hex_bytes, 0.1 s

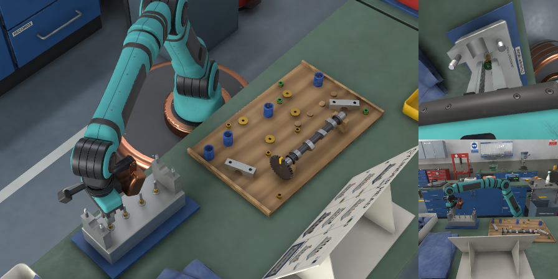R -280 1412 947, 0 100 0, -60 0 80, 14. Camera 1533, -2 77 64, 100 2 0

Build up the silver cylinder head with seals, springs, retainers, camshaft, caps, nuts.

7FA80A853800800800FFC
